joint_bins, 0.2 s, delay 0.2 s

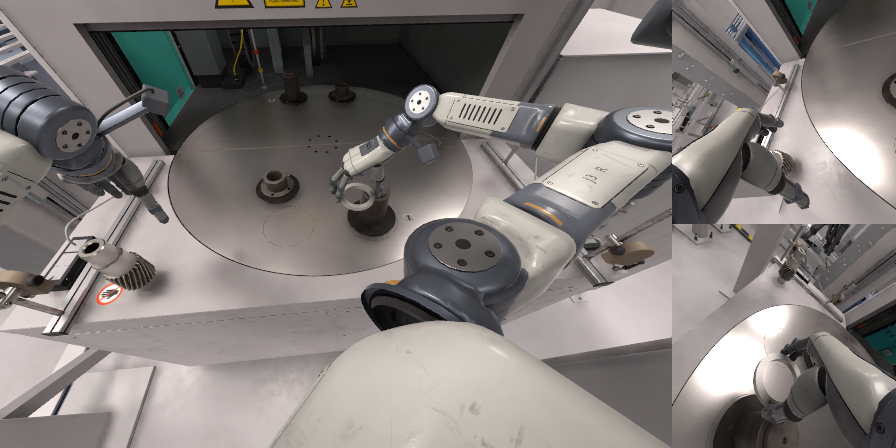R joints 74 115 -82 112 126 -58 -59, 292 -384 168, 1 1 -100, 71 71 2, 78, tips 15 1 125, 24 94 127, 6 93 125, -10 43 56, -22 42 51. L joints 91 6 -75 79 53 -92 67, 529 -52 256, 0 0 -100, -100 0 0, 96, tips 15 12 123, 21 -106 124, 4 -106 125, -13 -107 122, -28 -104 102. Torso joints 669. Camera 88 -57 553, 39 -46 -80, -77 -64 0

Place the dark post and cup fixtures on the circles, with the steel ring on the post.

129 125 127 110 133 118 115 169 128 128 128 128 128 128 128 128 128 128 128 128 128 128 128 128 128 128 128 128 128 128 255 128 128 128 128 128 128 128 128 128 128 128 128 128 128 128 128
